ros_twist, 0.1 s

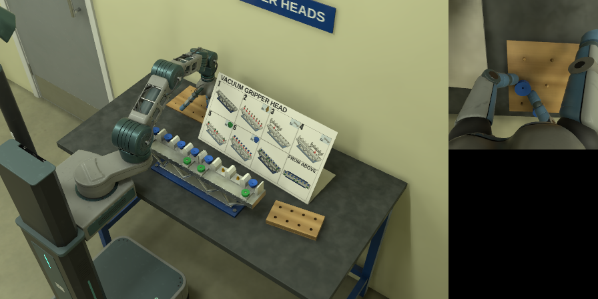R 716 -5 27, 0 0 -100, 68 74 0, 33, tips 0 -26 157, 124 0 138, 0 26 157, -124 0 138. Base. Camera -648 -1170 1579, 55 44 -71, 60 -80 -3

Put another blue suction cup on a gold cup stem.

twist: {linear: {x: 0.000, y: 0.000, z: 0.000}, angular: {x: 0.00, y: 0.00, z: 0.00}}
gripper: {position: 0.024}
thumb: {thumb_x: 0.000, thumb_y: 0.012, thumb_z: 0.000}
index: {index_x: 0.000, index_y: 0.000, index_z: 0.000}
middle: {middle_x: 0.000, middle_y: -0.013, middle_z: 0.000}
ring: {ring_x: 0.000, ring_y: 0.000, ring_z: 0.000}
cmd_vel: {linear: {x: 0.000, y: 0.000}, angular: {z: 0.00}}
